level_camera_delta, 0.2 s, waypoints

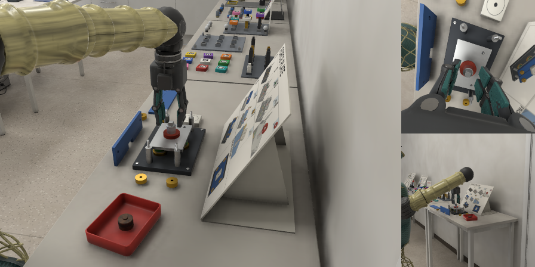R -75 436 848, 1 100 1, 98 0 -18, 42. Base. Camera 1358, 0 50 87, 100 -1 0

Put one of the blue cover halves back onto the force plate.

R497481531500500500530 B500500500
